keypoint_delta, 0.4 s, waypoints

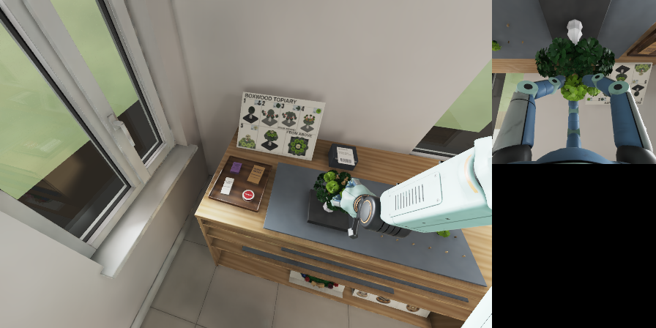R 335 562 364, 19 72 67, -74 -35 58, 30, tips 0 -22 146, 20 12 146, -21 11 146. Base. Head 15 48. Camera 1570, 0 74 67, 100 0 0

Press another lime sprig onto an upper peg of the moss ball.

R501503503489496508511506491t500507497i492496497m510493495 B500500500
